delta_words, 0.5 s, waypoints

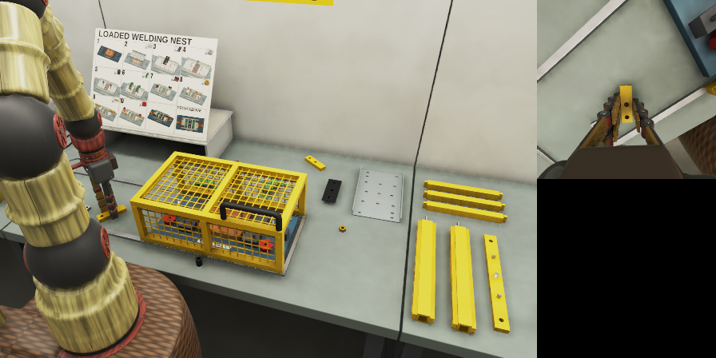R -453 762 894, 0 100 0, 61 0 -79, 22. Camera 1603, -1 60 80, 100 2 0

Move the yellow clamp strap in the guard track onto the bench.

R right 84 up 143 near 22 close 9
